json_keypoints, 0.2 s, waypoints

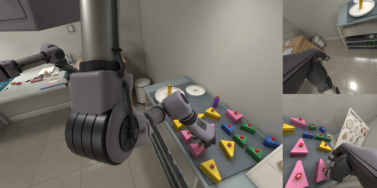R 151 -436 93, 0 0 -100, 9 -100 0, 16, tips 15 32 124, 22 63 126, 5 62 125, -11 40 66, -27 38 60. L 167 305 212, -33 4 -94, -94 5 34, 96, tips 15 12 123, 26 -105 124, 5 -106 125, -16 -106 122, -40 -102 103. Base. Camera -237 -426 604, 68 44 -58, 47 -88 -11
{"right": {"points": [151.2, -436.0, 213.5, 149.6, -418.0, 93.5, 152.9, -453.6, 93.4], "thumb": [15.0, 31.8, 124.1], "index": [21.8, 62.7, 125.5], "middle": [5.0, 62.4, 125.2], "ring": [-11.3, 40.3, 66.3], "little": [-27.1, 37.7, 59.6]}, "left": {"points": [207.2, 299.6, 325.4, 112.5, 307.5, 231.9, 221.6, 301.7, 192.9], "thumb": [15.0, 12.0, 123.1], "index": [25.9, -105.4, 124.4], "middle": [5.0, -106.2, 125.3], "ring": [-16.1, -106.3, 121.7], "little": [-39.7, -102.0, 103.2]}, "base": [0.0, 0.0, 0.000]}

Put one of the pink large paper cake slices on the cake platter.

{"right": {"points": [151.3, -434.7, 196.8, 149.9, -417.0, 76.8, 153.3, -451.7, 76.8], "thumb": [15.0, 31.9, 124.4], "index": [21.7, 62.9, 125.6], "middle": [5.0, 62.1, 124.9], "ring": [-11.3, 41.0, 66.2], "little": [-27.0, 38.2, 59.3]}, "left": {"points": [206.4, 299.6, 325.4, 112.4, 307.5, 231.2, 221.8, 301.7, 193.0]}, "base": [0.0, -0.2, 0.000]}
